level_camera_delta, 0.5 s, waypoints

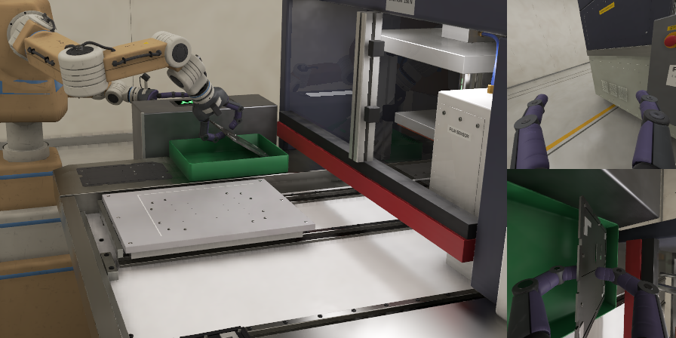R -52 457 1739, 41 74 54, 75 -60 26, 17, tips 0 -21 130, 0 12 130. L -245 534 2423, 96 7 -26, -27 14 -95, 126, tips 0 75 146, 0 -74 147. Camera 1340, 0 30 95, 100 -1 0

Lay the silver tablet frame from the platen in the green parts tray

R491543496496500512535t500481502i500518501 L500500500
